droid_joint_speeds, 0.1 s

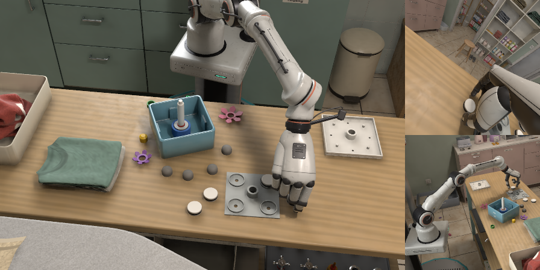R joints -38 55 41 -35 60 16, 759 498 28, 0 -1 -100, 97 23 -1, 32, tips 21 30 176, 21 105 178, 9 62 105, -14 57 94, -30 56 84. Torso joints 397. Camera 1607 500 1087, -66 -22 -72, -32 95 1

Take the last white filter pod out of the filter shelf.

[0.02, -0.15, 0.05, 0.00, 0.11, -0.10, 0.75, 0.000, 0.000, 0.000, 0.000, 0.000, 0.000, 0.000, 0.000, 0.000, 0.000, 0.000, 0.000, 0.000, 0.000, 0.000, 0.000]
